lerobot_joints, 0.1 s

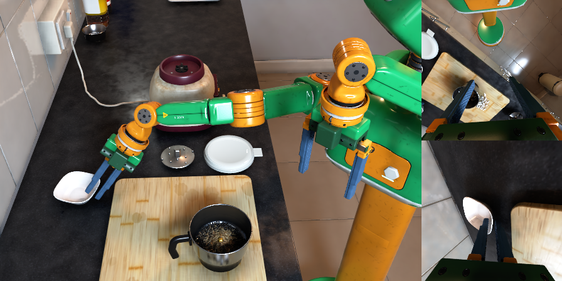R joints 105 8 113 58 92 47 72, 529 -460 27, 57 -28 -78, -39 74 -55, 15. L joints 141 -12 -106 35 -39 115 -128, 330 -16 223, 0 0 -100, 0 100 0, 80. Torso joints 745. Camera 864 207 775, -56 -52 -65, -68 74 0
{"right_j1.pos": 104.8, "right_j2.pos": 7.7, "right_j3.pos": 113.0, "right_j4.pos": 58.1, "right_j5.pos": 92.4, "right_j6.pos": 47.0, "right_j7.pos": 71.7, "right_grip.pos": 18, "left_j1.pos": 140.6, "left_j2.pos": -12.0, "left_j3.pos": -106.0, "left_j4.pos": 35.4, "left_j5.pos": -38.7, "left_j6.pos": 115.1, "left_j7.pos": -127.9, "left_grip.pos": 100, "t1.pos": 745.0}

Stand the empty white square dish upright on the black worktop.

{"right_j1.pos": 108.5, "right_j2.pos": 4.8, "right_j3.pos": 112.7, "right_j4.pos": 65.0, "right_j5.pos": 92.8, "right_j6.pos": 48.2, "right_j7.pos": 68.1, "right_grip.pos": 18, "left_j1.pos": 140.7, "left_j2.pos": -11.9, "left_j3.pos": -106.0, "left_j4.pos": 35.6, "left_j5.pos": -38.7, "left_j6.pos": 115.0, "left_j7.pos": -127.8, "left_grip.pos": 100, "t1.pos": 745.1}
